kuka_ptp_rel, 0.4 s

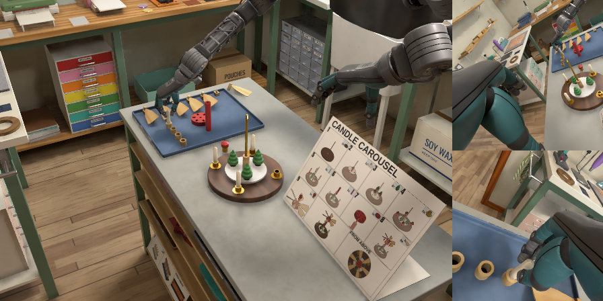R joints 8 52 -35 82 18 -35 53, 515 -450 67, 4 -1 -100, 97 -26 4, 8, tips 15 35 124, 24 58 125, 6 58 125, -10 40 66. L joints 43 103 -48 120 137 -53 -62, 400 344 461, 7 -16 -98, -40 90 -18, 96, tips 15 12 123, 21 -106 124, 4 -106 125, -13 -107 122. Torso joints 687. Base. Camera 1013 968 956, -38 -72 -58, -88 47 -1

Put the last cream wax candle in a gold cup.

R: PTP_REL {A1 -1.46, A2 3.41, A3 1.54, A4 6.25, A5 1.40, A6 -3.60, A7 1.12}
R: GRIP(0.0)
R: SET_thumb({thumb_x -0.2, thumb_y 1.4, thumb_z -0.3})
R: SET_index({index_x -0.2, index_y -1.2, index_z -0.2})
R: SET_middle({middle_x 0.2, middle_y -2.0, middle_z -0.1})
R: SET_ring({ring_x 0.0, ring_y 0.1, ring_z -2.7})
